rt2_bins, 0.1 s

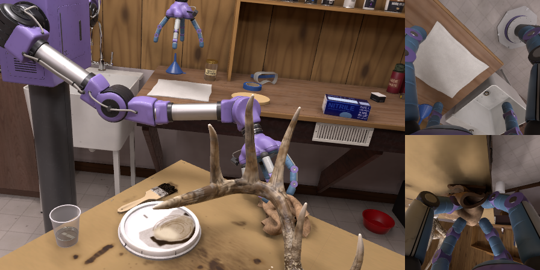R 880 -423 44, 46 -55 -69, 88 21 42, 44, tips 0 -31 178, 32 1 179, 0 32 179, -31 0 179. L 444 406 298, 0 0 -100, 0 -100 0, 195, tips 0 110 179, 110 0 179, 0 -110 179, -110 0 179. Camera 698 -1289 583, -5 91 -41, 99 10 9

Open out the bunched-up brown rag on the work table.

0 127 128 127 128 128 128 209 128 129 128 127 128 128 128 127 128 129 128 128 128 128 128 128 128 128 0 128 128 128 128 128 128 128 128 128 128 128 128
